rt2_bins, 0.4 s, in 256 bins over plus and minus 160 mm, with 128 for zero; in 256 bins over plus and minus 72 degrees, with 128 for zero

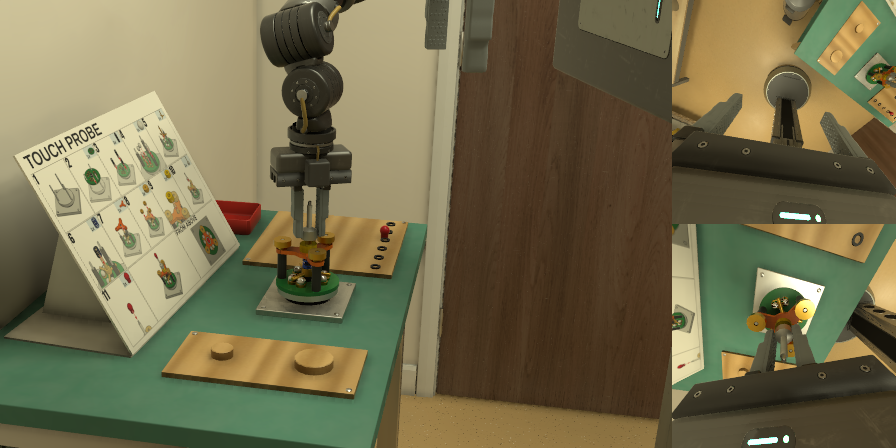R 426 -312 112, 1 0 -100, -99 -11 -1, 23. L 365 128 452, 0 0 -100, 0 -100 0, 110. Camera 638 967 592, -18 -92 -34, -98 18 3

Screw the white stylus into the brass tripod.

0 128 128 128 128 129 40 224 128 128 128 128 128 128 0
